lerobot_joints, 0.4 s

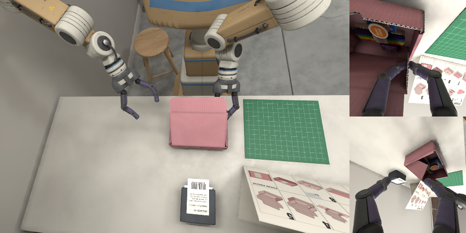R joints 111 50 -120 127 -38 -18 19, 426 -186 1006, 46 41 -79, -74 67 -9, 75, tips 0 -46 146, 0 45 146. L joints 100 -13 -131 111 -74 -43 144, 426 91 918, 71 1 -71, -16 98 -15, 0, tips 0 7 145, 0 -6 146. Torso joints 544. Base. Camera 659 20 1573, -33 -16 -93, -8 99 -15
{"right_j1.pos": 111.0, "right_j2.pos": 50.2, "right_j3.pos": -120.1, "right_j4.pos": 127.1, "right_j5.pos": -37.8, "right_j6.pos": -17.9, "right_j7.pos": 19.4, "right_grip.pos": 60, "right_thumb_x.pos": 0.0, "right_thumb_y.pos": -46.3, "right_thumb_z.pos": 146.2, "right_index_x.pos": 0.0, "right_index_y.pos": 45.4, "right_index_z.pos": 146.4, "left_j1.pos": 100.5, "left_j2.pos": -13.2, "left_j3.pos": -130.9, "left_j4.pos": 111.2, "left_j5.pos": -74.3, "left_j6.pos": -42.7, "left_j7.pos": 143.5, "left_grip.pos": 0, "left_thumb_x.pos": 0.0, "left_thumb_y.pos": 7.0, "left_thumb_z.pos": 144.9, "left_index_x.pos": 0.0, "left_index_y.pos": -5.6, "left_index_z.pos": 145.6, "t1.pos": 544.3, "forward.pos": 0.0, "left.pos": 0.0, "turn_left.pos": 0.0}

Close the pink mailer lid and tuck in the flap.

{"right_j1.pos": 114.0, "right_j2.pos": 42.5, "right_j3.pos": -116.9, "right_j4.pos": 116.7, "right_j5.pos": -40.3, "right_j6.pos": -1.4, "right_j7.pos": 8.3, "right_grip.pos": 60, "right_thumb_x.pos": 0.0, "right_thumb_y.pos": -46.9, "right_thumb_z.pos": 146.0, "right_index_x.pos": 0.0, "right_index_y.pos": 45.7, "right_index_z.pos": 146.3, "left_j1.pos": 100.4, "left_j2.pos": -13.2, "left_j3.pos": -130.8, "left_j4.pos": 111.0, "left_j5.pos": -74.1, "left_j6.pos": -42.6, "left_j7.pos": 143.4, "left_grip.pos": 0, "left_thumb_x.pos": 0.0, "left_thumb_y.pos": -21.2, "left_thumb_z.pos": 126.8, "left_index_x.pos": 0.0, "left_index_y.pos": 34.6, "left_index_z.pos": 113.5, "t1.pos": 544.3, "forward.pos": 0.0, "left.pos": 0.0, "turn_left.pos": 0.0}
